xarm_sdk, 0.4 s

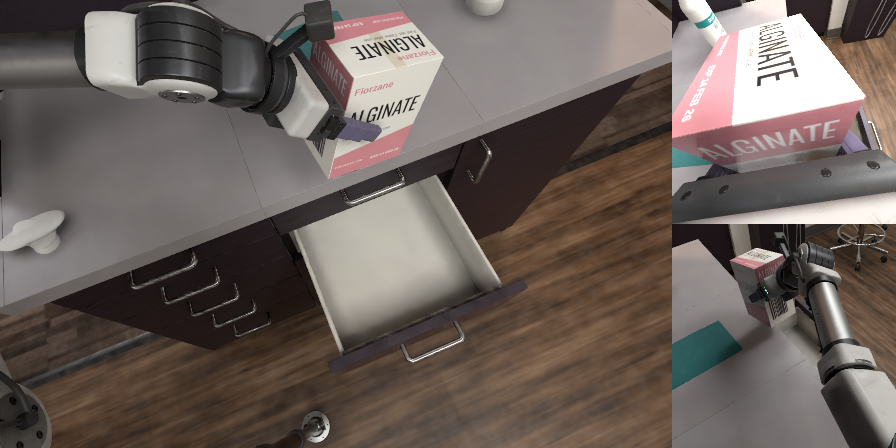R 467 -480 1081, 9 -70 -71, -99 -11 -1, 88. Camera 149 -363 1469, 40 -9 -91, -37 -93 -7
arm.set_servo_cartesian([467.3, -480.2, 1080.7, -179.3, -44.9, -84.0])
arm.set_gripper_position(682)

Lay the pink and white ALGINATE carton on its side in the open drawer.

arm.set_servo_cartesian([424.2, -481.7, 1088.2, -179.0, -28.1, -86.2])
arm.set_gripper_position(604)
